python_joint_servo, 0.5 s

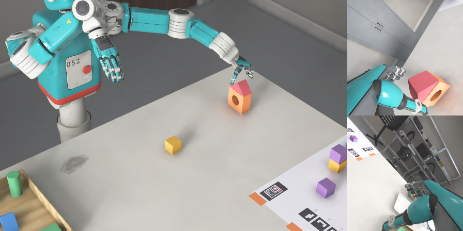R joints 115 21 -60 76 60 -106 52, 417 -80 350, 14 2 -99, 98 -14 13, 63, tips 10 -8 81, 14 69 82, 3 70 83, -8 70 80, -19 69 68. L joints 79 60 -68 70 43 -96 87, 390 402 111, 0 0 -100, -12 -99 0, 63, tips 10 6 82, 14 -67 83, 3 -67 83, -9 -67 80, -18 -66 69. Torso joints 404. Camera 1430 -700 1143, -61 49 -62, 62 79 1
right.servo_j([2.001, 0.375, -1.048, 1.333, 1.049, -1.851, 0.906])
right.gripper.move(0.063)
right.move_thumb(0.010, -0.008, 0.081)
right.move_index(0.014, 0.069, 0.082)
right.move_middle(0.003, 0.070, 0.083)
right.move_ring(-0.008, 0.070, 0.080)
right.move_little(-0.019, 0.069, 0.068)
left.servo_j([1.387, 1.042, -1.183, 1.221, 0.743, -1.676, 1.523])
left.gripper.move(0.063)
left.move_thumb(0.010, 0.006, 0.082)
left.move_index(0.014, -0.067, 0.083)
left.move_middle(0.003, -0.067, 0.083)
left.move_ring(-0.009, -0.067, 0.080)
left.move_little(-0.018, -0.066, 0.069)
torso.move(0.404)

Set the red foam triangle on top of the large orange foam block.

left.servo_j([1.581, 1.004, -1.137, 1.166, 0.708, -1.840, 1.366])
left.gripper.move(0.062)
left.move_middle(0.003, -0.068, 0.082)
left.move_ring(-0.009, -0.068, 0.080)
left.move_little(-0.019, -0.066, 0.069)
